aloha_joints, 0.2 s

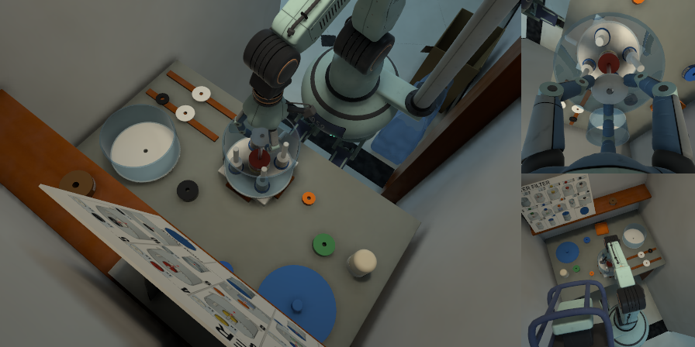R joints 7 -7 115 1 61 -8, 345 -40 188, 0 0 -100, 100 2 0, 47, tips 0 -30 146, 29 16 146, -27 16 146. Torso joints 155. Base. Camera 713 192 916, -36 -22 -91, -62 79 6
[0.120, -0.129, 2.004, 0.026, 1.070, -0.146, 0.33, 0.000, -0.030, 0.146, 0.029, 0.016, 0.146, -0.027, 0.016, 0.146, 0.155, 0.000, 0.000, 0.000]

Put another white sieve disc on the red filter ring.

[0.119, -0.126, 2.011, 0.026, 1.060, -0.146, 0.23, 0.000, -0.018, 0.142, 0.009, 0.005, 0.138, -0.008, 0.008, 0.139, 0.155, 0.000, 0.000, 0.000]
